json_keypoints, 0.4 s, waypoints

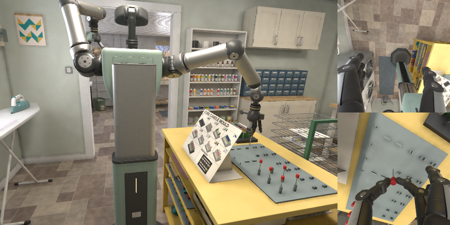R -67 -724 996, 0 -1 -100, 51 -86 1, 8, tips 0 -15 145, 23 77 145, 0 11 146, -23 84 143. L 507 223 1438, 0 0 -100, 0 -100 0, 126, tips 0 76 145, 23 -74 147, 0 -74 147, -23 -74 147. Base. Camera -1080 56 1432, 94 -23 -26, -23 -97 3
{"right": {"points": [-67.7, -723.2, 1115.6, -74.6, -711.7, 995.6, -60.2, -736.2, 995.7], "thumb": [0.0, -14.7, 144.5], "index": [23.0, 77.5, 145.4], "middle": [0.0, 11.4, 146.2], "ring": [-23.0, 84.2, 143.0]}, "left": {"points": [507.0, 222.7, 1557.6, 506.9, 149.8, 1437.5, 507.0, 295.9, 1437.7], "thumb": [0.0, 75.7, 144.9], "index": [23.0, -74.1, 146.5], "middle": [0.0, -74.1, 146.5], "ring": [-23.0, -74.1, 146.5]}, "base": [0.0, 0.0, 0.000]}

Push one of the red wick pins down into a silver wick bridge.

{"right": {"points": [-68.7, -723.4, 1115.5, -73.5, -715.7, 995.4, -63.3, -732.8, 995.6], "thumb": [0.0, -4.2, 140.6], "index": [23.0, 77.4, 145.5], "middle": [0.0, -3.9, 139.5], "ring": [-23.0, 87.7, 140.8]}, "left": {"points": [505.4, 222.4, 1558.5, 505.6, 149.4, 1438.5, 505.6, 295.5, 1438.5]}, "base": [106.3, -2.7, 0.008]}
